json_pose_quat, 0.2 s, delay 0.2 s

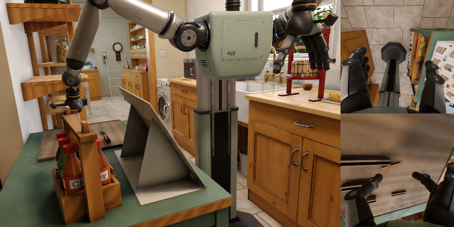R -118 -714 925, -28 -7 -96, -92 -25 28, 66, tips 0 -42 141, 23 102 129, 0 41 142, -23 101 131. L 484 -42 1175, 0 0 -100, 0 -100 0, 126, tips 0 76 145, 23 -74 147, 0 -74 147, -23 -74 147. Base. Camera 1075 -607 1227, -93 27 -23, 29 96 -5
{"right": {"position": [-0.118, -0.714, 0.925], "rotation": [0.114, 0.787, -0.600, -0.088], "gripper": 0.066, "thumb": [0.000, -0.042, 0.141], "index": [0.023, 0.102, 0.129], "middle": [0.000, 0.041, 0.142], "ring": [-0.023, 0.101, 0.131]}, "left": {"position": [0.484, -0.042, 1.175], "rotation": [0.001, -1.000, 0.000, 0.001], "gripper": 0.126, "thumb": [0.000, 0.076, 0.145], "index": [0.023, -0.074, 0.147], "middle": [0.000, -0.074, 0.147], "ring": [-0.023, -0.074, 0.147]}, "base": [0.000, 0.000, 0.000]}

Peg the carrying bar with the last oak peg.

{"right": {"position": [-0.120, -0.715, 0.924], "rotation": [0.107, 0.766, -0.628, -0.085], "gripper": 0.061, "thumb": [0.000, -0.039, 0.136], "middle": [0.000, 0.037, 0.137], "ring": [-0.023, 0.103, 0.130]}}
